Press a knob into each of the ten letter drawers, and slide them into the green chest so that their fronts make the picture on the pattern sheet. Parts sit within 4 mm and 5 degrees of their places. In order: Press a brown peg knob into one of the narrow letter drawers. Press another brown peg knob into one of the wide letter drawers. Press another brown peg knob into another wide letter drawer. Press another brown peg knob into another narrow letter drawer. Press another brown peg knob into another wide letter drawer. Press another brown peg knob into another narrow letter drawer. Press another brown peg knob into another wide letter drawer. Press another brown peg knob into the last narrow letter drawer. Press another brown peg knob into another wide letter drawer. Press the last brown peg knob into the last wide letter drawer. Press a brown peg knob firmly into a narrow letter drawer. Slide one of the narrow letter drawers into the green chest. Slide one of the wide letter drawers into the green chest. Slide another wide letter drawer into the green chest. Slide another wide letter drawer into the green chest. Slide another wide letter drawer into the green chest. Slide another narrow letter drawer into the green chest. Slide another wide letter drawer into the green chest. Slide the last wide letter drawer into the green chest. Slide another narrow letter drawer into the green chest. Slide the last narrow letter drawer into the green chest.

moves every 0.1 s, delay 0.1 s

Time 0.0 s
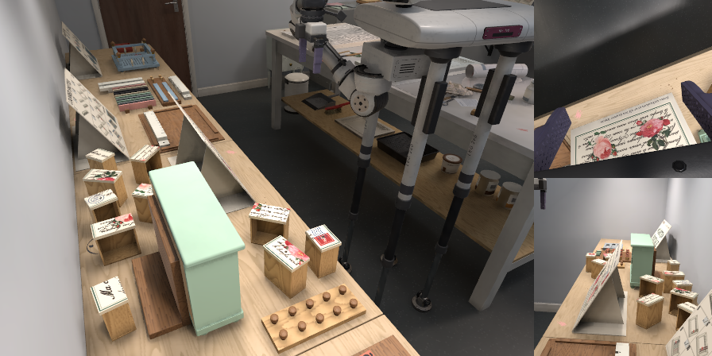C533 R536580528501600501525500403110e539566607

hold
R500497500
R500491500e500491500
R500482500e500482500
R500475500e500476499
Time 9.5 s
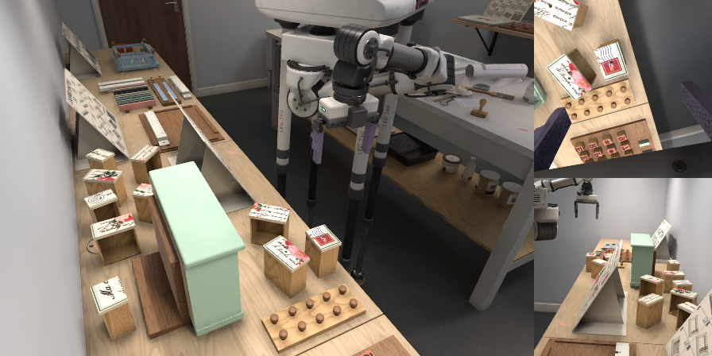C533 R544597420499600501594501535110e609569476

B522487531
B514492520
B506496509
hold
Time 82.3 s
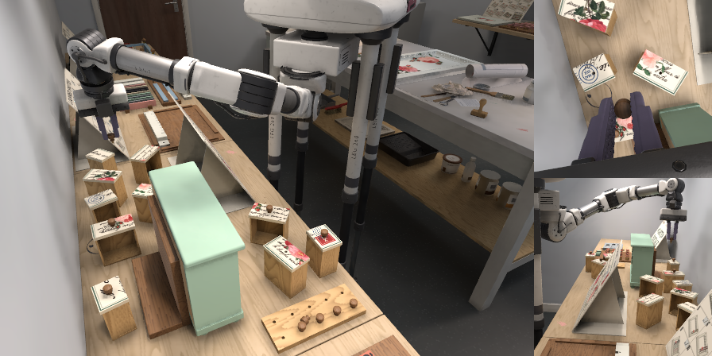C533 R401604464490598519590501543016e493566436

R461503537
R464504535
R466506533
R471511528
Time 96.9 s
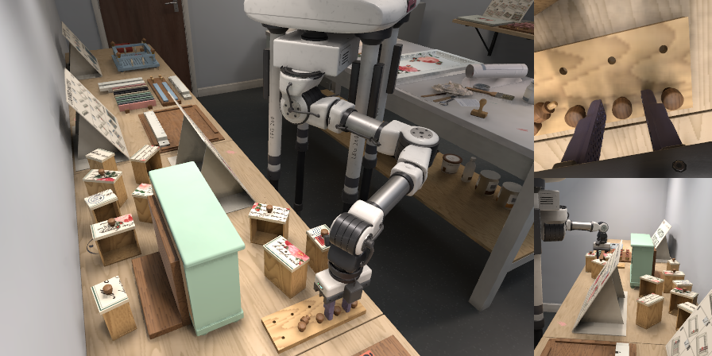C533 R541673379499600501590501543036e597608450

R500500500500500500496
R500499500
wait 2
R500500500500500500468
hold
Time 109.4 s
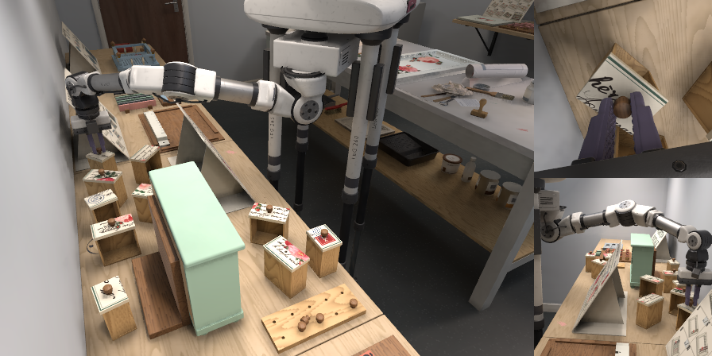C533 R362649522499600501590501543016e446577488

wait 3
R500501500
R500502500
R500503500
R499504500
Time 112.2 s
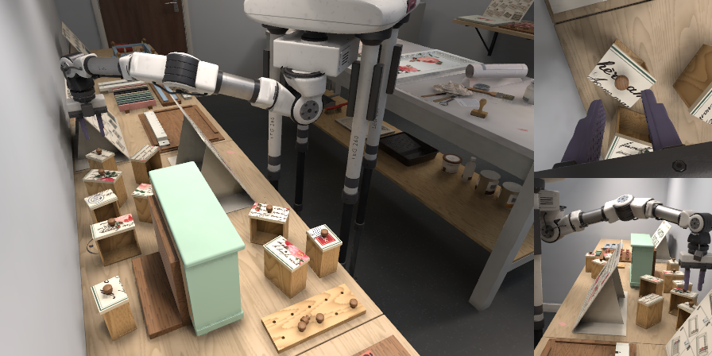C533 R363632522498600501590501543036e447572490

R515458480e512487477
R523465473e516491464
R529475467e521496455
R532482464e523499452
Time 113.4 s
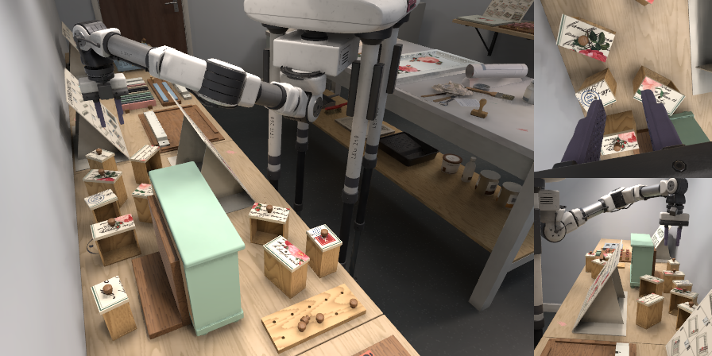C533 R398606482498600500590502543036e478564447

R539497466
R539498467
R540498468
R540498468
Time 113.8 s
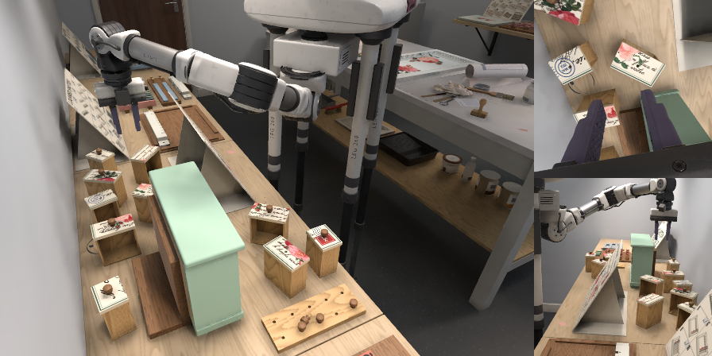C533 R414604468498600501590502543036e495563437

R542499468
R542499467
R542500468
R542501468
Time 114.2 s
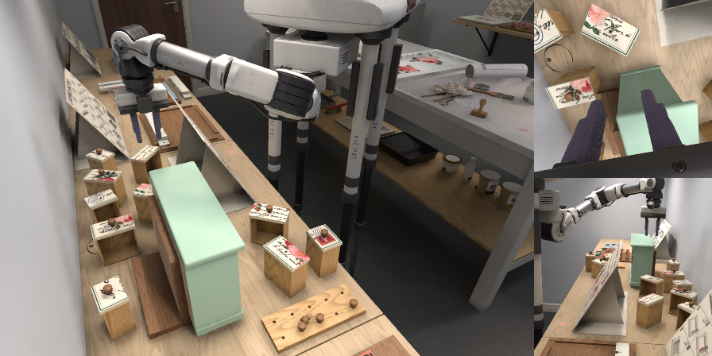C533 R431604454498600501590502543036e514564430

R543501469
R544499469e547501499
R543499470
R542499470
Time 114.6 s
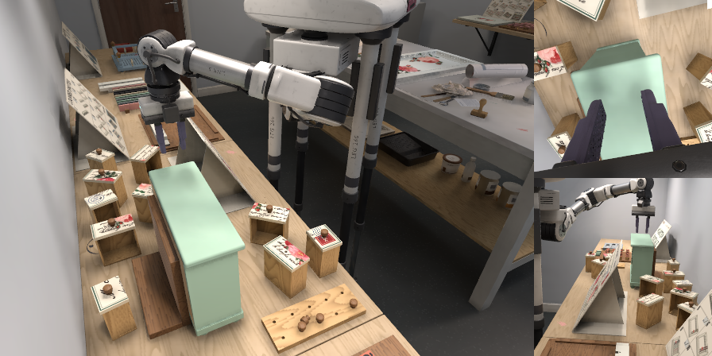C533 R446604443498600501590501543036e533567427

R542501470
R542501469
R542502470
R542503470e539501514
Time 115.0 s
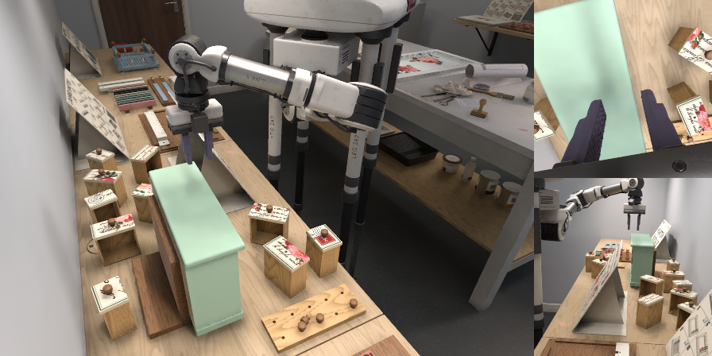C533 R464604430498600501590501543036e551571428

R544505470e541494519
R545505470
R545505472
R544506473e532503518
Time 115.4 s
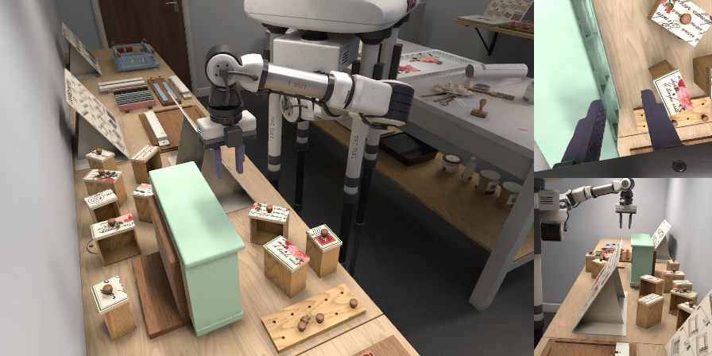C533 R484606417498600501590501543036e568571434

R544508475e531495522
R544511476
R543512478
R542514479e524510515
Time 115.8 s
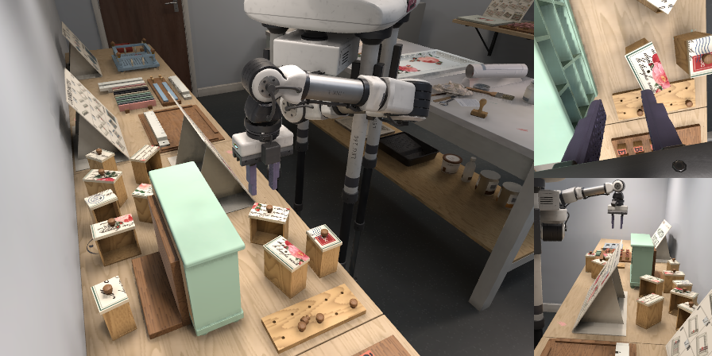C533 R502609406498600501590501543036e581573442

R544514480e523498522
R547514481
R547514481
R544516480e518511514
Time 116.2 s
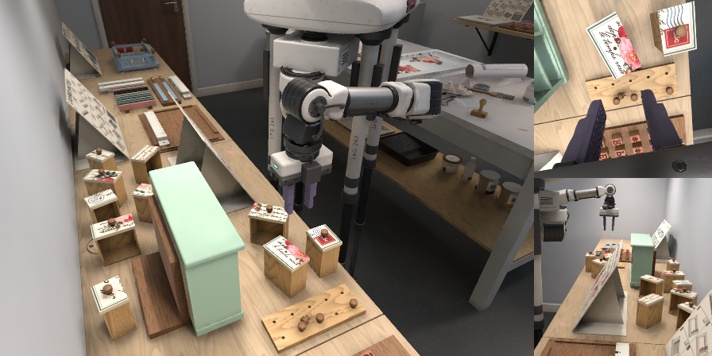C533 R521615398498600501590501543036e591575450

R543520480
R544524480
R542529481
R538534483
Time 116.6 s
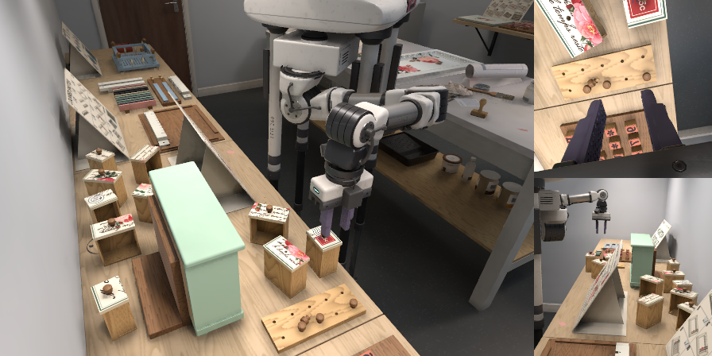C533 R539624389498600501590501543036e598581455

R530539487
R522543490
R514549494
R506552497
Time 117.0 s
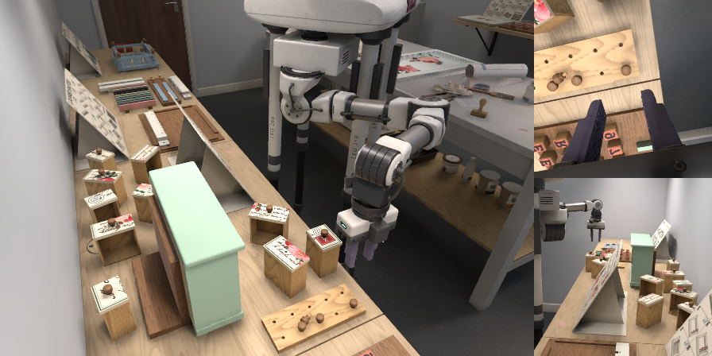C533 R550641384498600501590501543036e602590458

R501550500
R500545501
R500539501
R499534500
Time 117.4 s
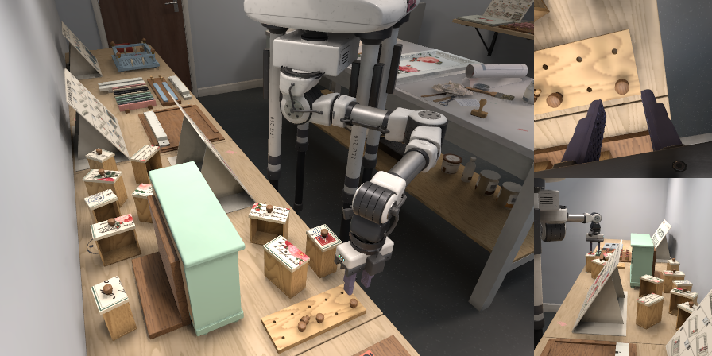C533 R551661384499600501590501543036e603600458

R499527498
R499520498
R499512499
R499507500
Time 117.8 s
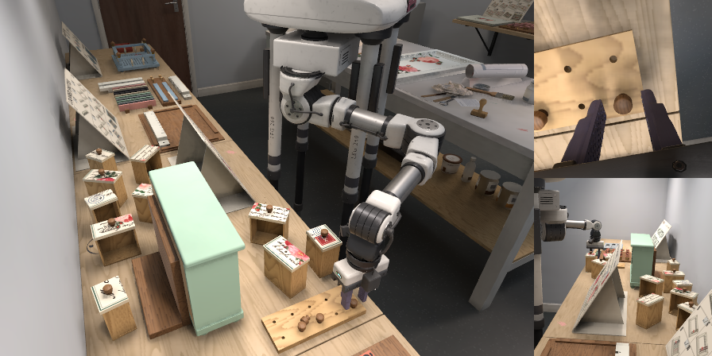C533 R551671383499600501590501543036e603605457

hold
R500501500
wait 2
R501500499500500500496
R501501499500500500464
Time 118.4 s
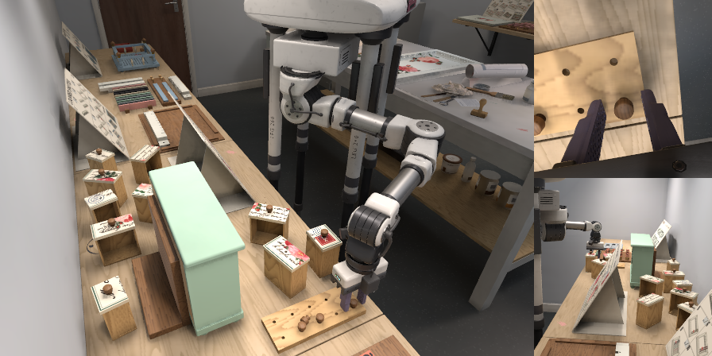C533 R550672384499600501590501543036e603606457

R501501499
hold
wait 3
R501499500
R501498501
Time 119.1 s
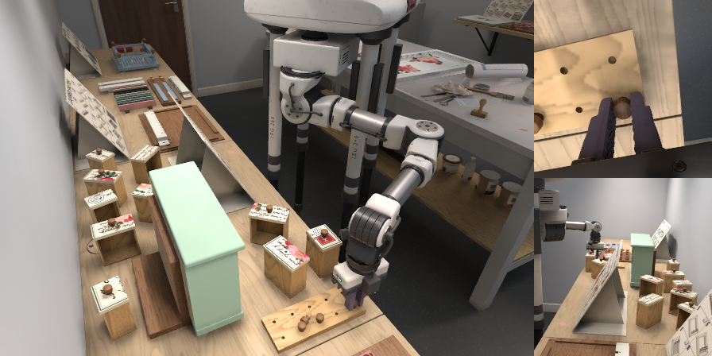C533 R551672383499600501590501543016e603607457

R501497501
R500497501
R501496500
R501494500
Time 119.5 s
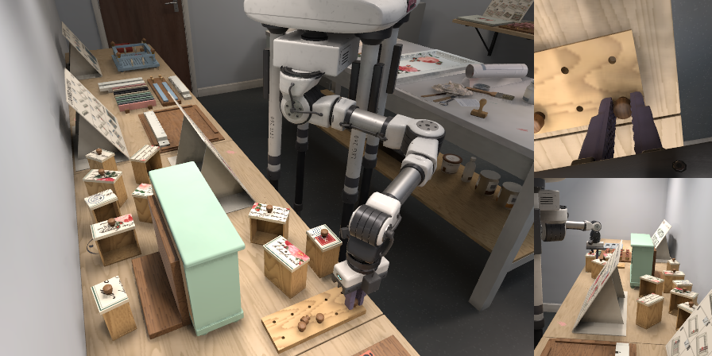C533 R551672383498600500590501543016e603606458

R501492500
R500490500
R499486500
R500481499
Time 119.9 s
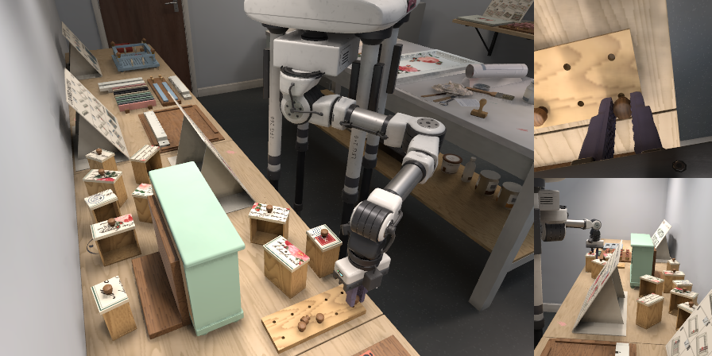C533 R551669383499600501590501543016e603604458

R500474499
R500468499
R500460499
R500453499
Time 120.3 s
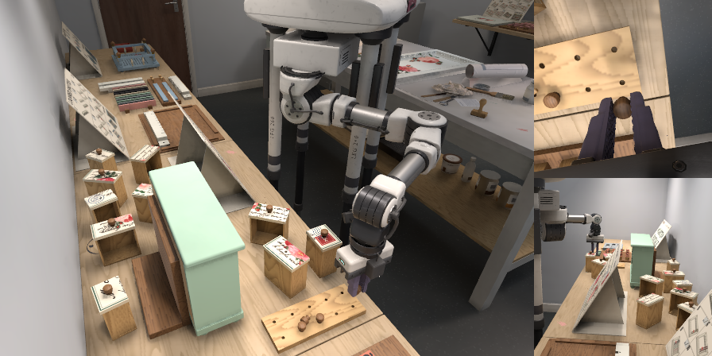C533 R551658383499600500590501543016e603599458

R497449502e497477499
R493448505
R485450508
R479452510
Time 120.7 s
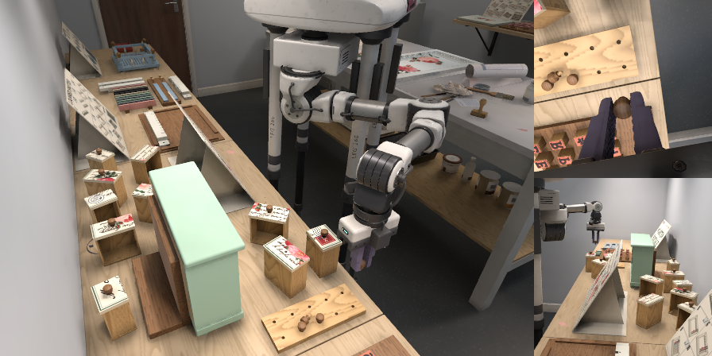C533 R550638384498600500590501543016e602590458

R472457514
R468463517
R462470520
R458477521
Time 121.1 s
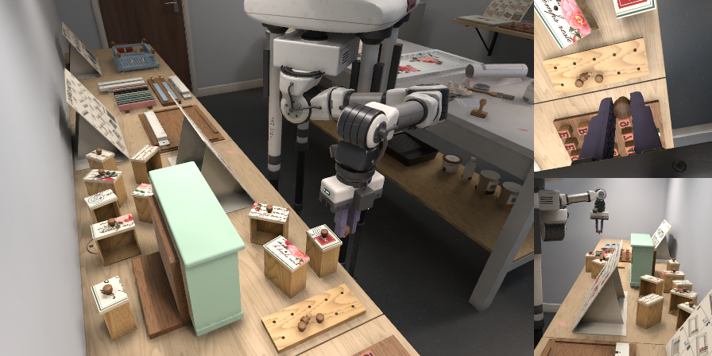C533 R539620389499600500590501543016e598580456

R456482522
R456486523
R455488523
R455489522
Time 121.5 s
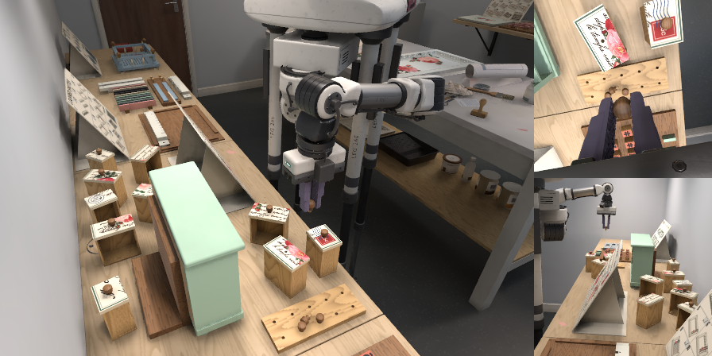C533 R522612399499600500590501543016e592573452

R455487523
R454486525
R454487526
R455489527
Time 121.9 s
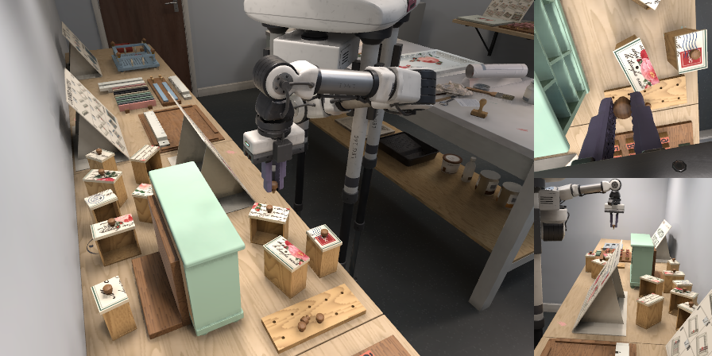C533 R503607408499600500590501543016e583568446

R456491529e471482490
R456492530e469491486
R457493530e466500481
R457493530
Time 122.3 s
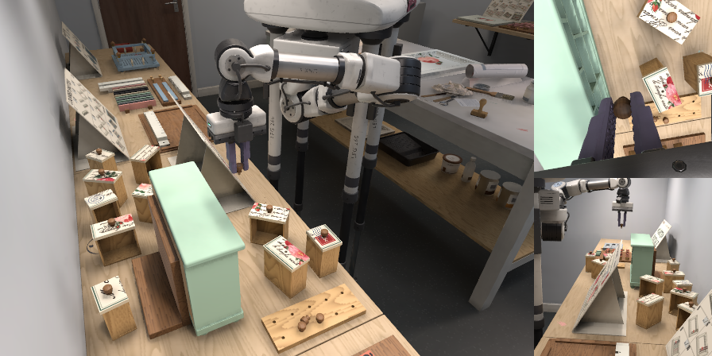C533 R485602420499600500590501543016e571561441

R457494530e461498483
R457494531e458501483
R457495532
R458495532e455499489
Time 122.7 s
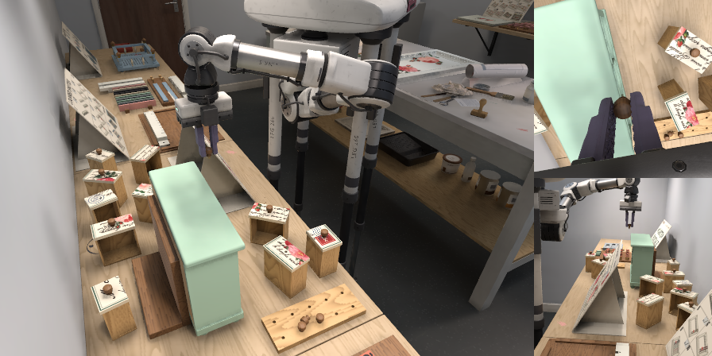C533 R467600433499600500590501543016e555562434

R459497533e454503489
R460501534
R463501535e457496499
R465499537e454504498
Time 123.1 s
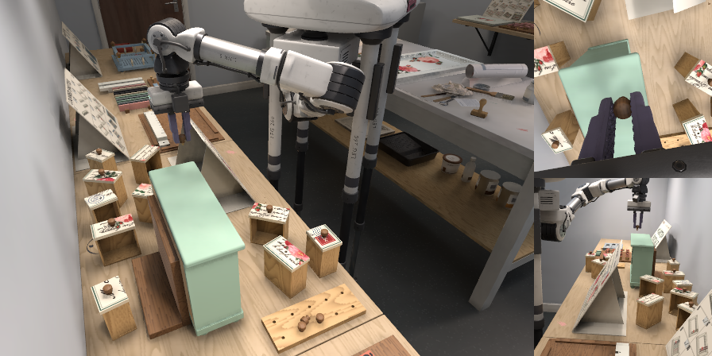C533 R450599447499600501590501543016e537561430

R466500540
R466502543
R467502544e455494509
R467502544e450507507
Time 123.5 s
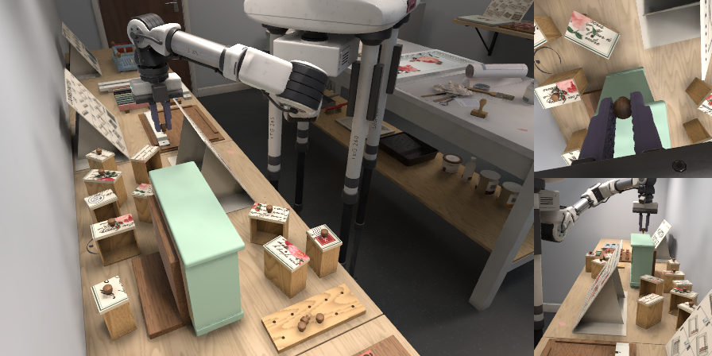C533 R436599463499600501590501543016e518560431

R470503544
R474504545
R476503545
R475504545e457506517
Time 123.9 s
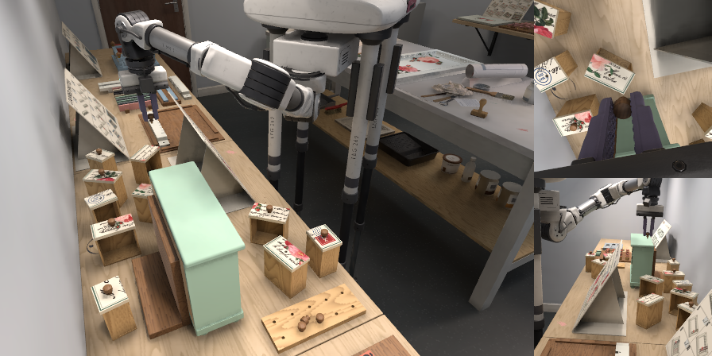C533 R425600479499600500590501543016e499561436

R474506544e454514518
R473507544
R472508544
R472510544
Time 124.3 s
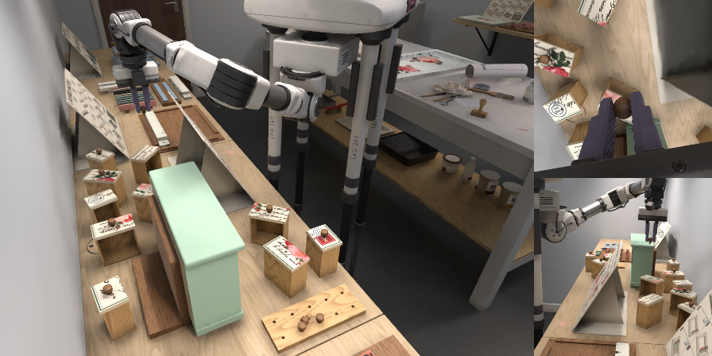C533 R413602500499600501590501543016e482563444

R476518544
R480526542
R485534534
R489539523
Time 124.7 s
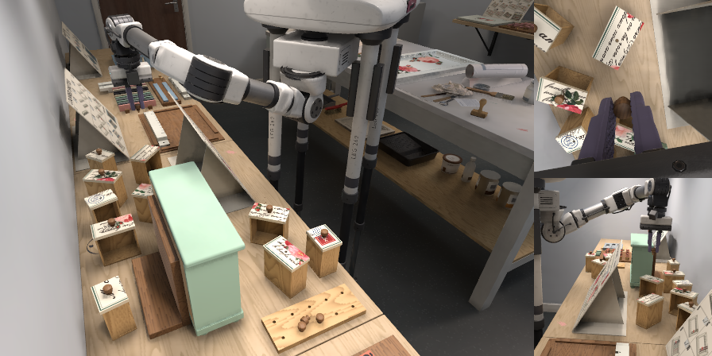C533 R404608516499600500590501543016e468565456

R494541512
R497539504
R498534501
R498529500
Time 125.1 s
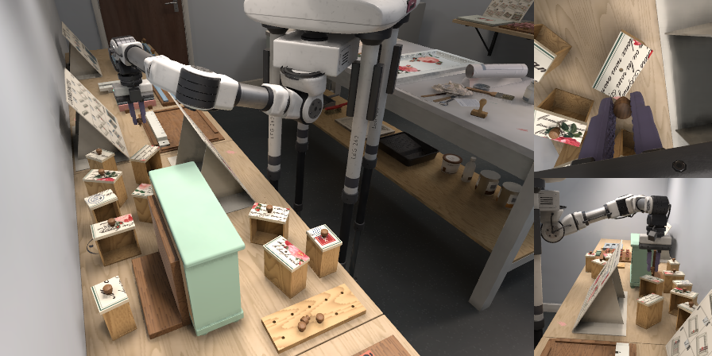C533 R400625525499600500590501543016e462572459

R499523499
R500518499
R500512499
R500507500
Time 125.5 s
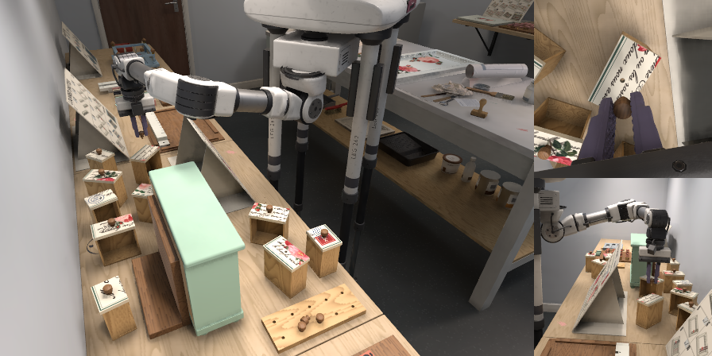C533 R400636524499600501590501543016e461577458

R500503500
R500501500
hold
hold
R500502500
